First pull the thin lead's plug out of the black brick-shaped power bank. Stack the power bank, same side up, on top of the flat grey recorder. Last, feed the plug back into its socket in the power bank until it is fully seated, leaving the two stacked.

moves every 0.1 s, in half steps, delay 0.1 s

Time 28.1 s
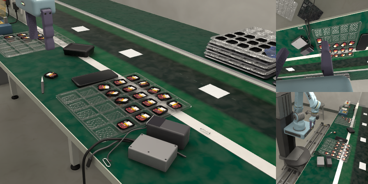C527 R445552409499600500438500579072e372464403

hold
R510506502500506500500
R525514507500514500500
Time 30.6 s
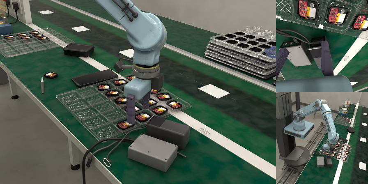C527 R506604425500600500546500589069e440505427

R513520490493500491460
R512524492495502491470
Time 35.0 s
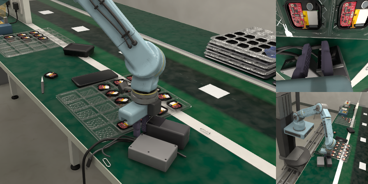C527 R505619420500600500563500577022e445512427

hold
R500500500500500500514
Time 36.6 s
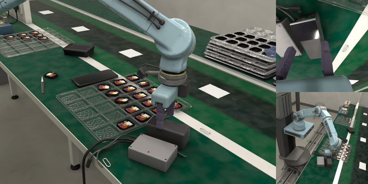C527 R523606419499600500546500589056e450518421

hold
hold
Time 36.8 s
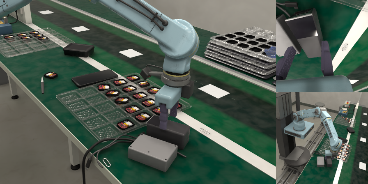C527 R524606419500600500546500589056e450519421

hold
R502512501
R501524503
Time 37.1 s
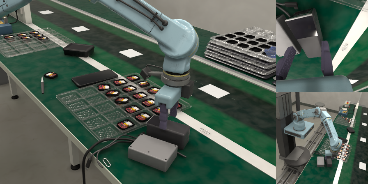C527 R524606419500600500546500589056e451519421

R499530502
R497528501
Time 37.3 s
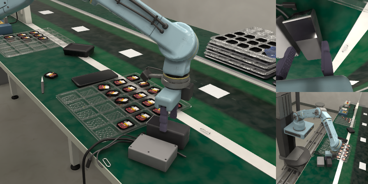C527 R524609419500600500546500589056e451521421

R500524500498502499500
R501518498498502499491
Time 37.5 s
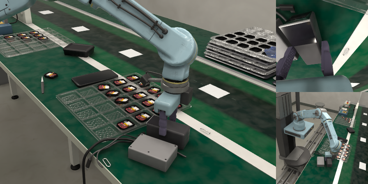C527 R523612419500600500546500589056e452522422

R498508499
R499504497
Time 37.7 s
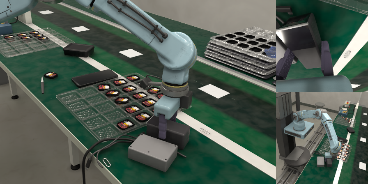C527 R523614419500600500547500588052e452523422

hold
R500500500500498500493
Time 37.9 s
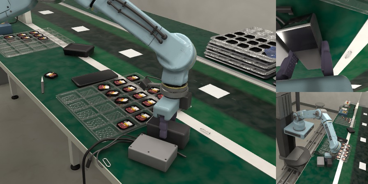C527 R523614419500600499547500588048e452523422

hold
hold
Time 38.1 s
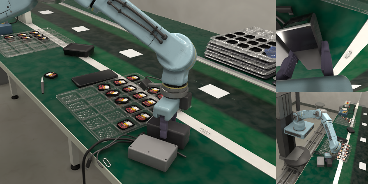C527 R523614419500600500546500589047e452522422

R500500500500500500490
hold
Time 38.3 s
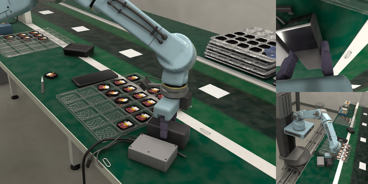C527 R523614419500600500546500589047e452522422

hold
R500484500
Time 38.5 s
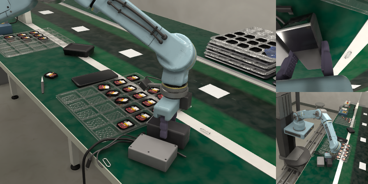C527 R523614419500600500546500589047e452522422

R498466499
R499446497501502498500
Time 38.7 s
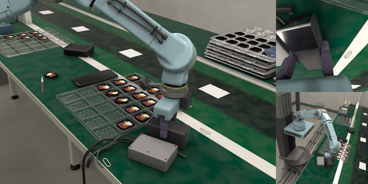C527 R523612419500600500546500589047e451521422

R496438494
R485454478
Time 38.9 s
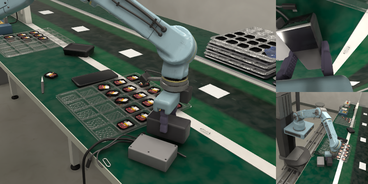C527 R523606418501600500547499588047e449517421

R476474461
R469490445
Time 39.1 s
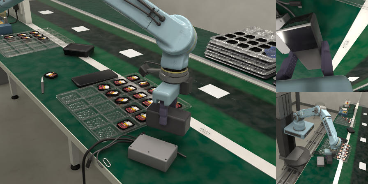C527 R521602415501600500547499588047e448513419

R465496439
R467500444499502502500
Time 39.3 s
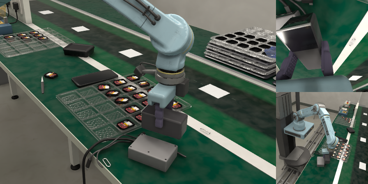C527 R518601409501600500547499588047e446509416

R474502458
R485508474
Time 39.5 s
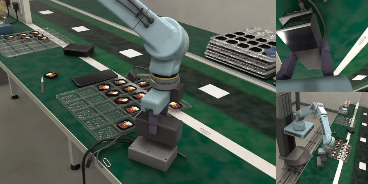C527 R514602403500600500548499588047e445508413

R493510486
R498508495
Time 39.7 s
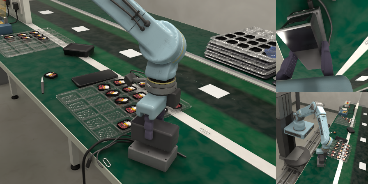C527 R513603401500600500548500588047e445508413

hold
hold
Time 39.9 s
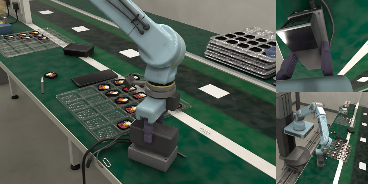C527 R513604401500600500548500588047e445508412

R499502502
R499506502
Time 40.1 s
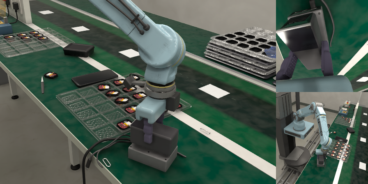C527 R513604401500600500548500588047e446508413

R500506500
R500502500
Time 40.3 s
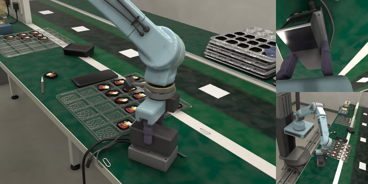C527 R513605401500600500548500588047e446509413

R500500500
hold
hold
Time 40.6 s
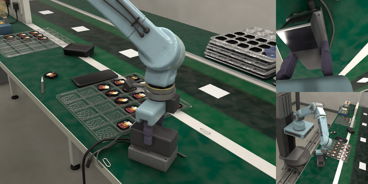C527 R513605401500600500548500588047e446509413

R500500500500498500514
R502500501500498500509
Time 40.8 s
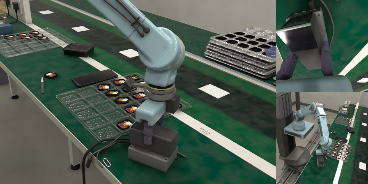C527 R513605401500600500547500588047e446509413

R501498503
R501496503
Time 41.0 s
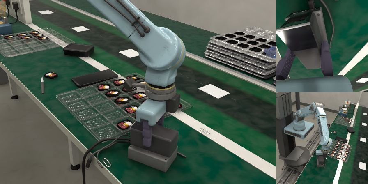C527 R513605401500600500547500588056e446509413

R499478502
R499460502500502500500
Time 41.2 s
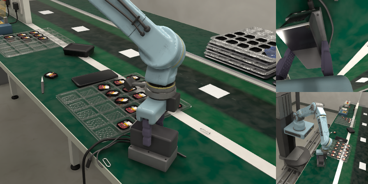C527 R513603401500600500547500588056e445508413

R494454515500504500500
R488462532498508499472
